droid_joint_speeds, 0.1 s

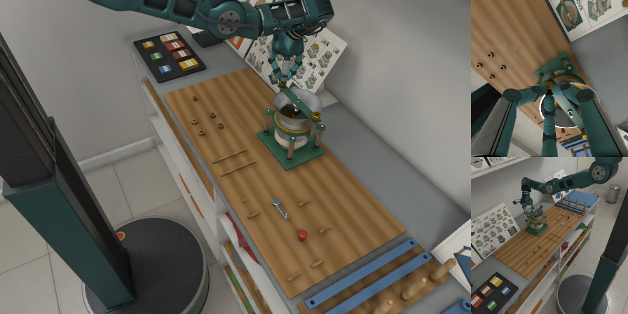R joints -2 56 33 36 -108 65, 604 77 235, -1 0 -100, 53 -85 0, 11, tips 0 -14 152, 12 7 153, -11 7 152. Torso joints 835. Base. Camera 147 -682 864, 24 61 -76, 93 -36 0

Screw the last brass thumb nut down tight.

[0.08, -0.60, 1.24, 0.38, 0.34, 1.53, 0.92, 0.000, 0.000, 0.000, 0.000, 0.000, 0.000, 0.000, 0.000, 0.000, 0.000, 0.000, 0.000, 0.00]
